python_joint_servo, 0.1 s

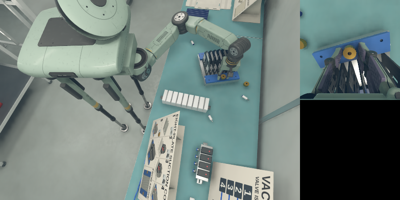R joints -54 100 78 101 77 99 49, 721 22 78, 0 0 -100, -99 13 0, 37. Torso joints 617. Base. Camera 435 -504 947, -15 37 -91, 99 8 -13
arm.servo_j([-0.944, 1.752, 1.365, 1.756, 1.351, 1.731, 0.850])
arm.gripper.move(0.037)
torso.move(0.617)
base.move(0.000, 0.000, 0.000)

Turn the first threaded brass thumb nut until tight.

arm.servo_j([-0.943, 1.765, 1.361, 1.751, 1.338, 1.734, 0.780])
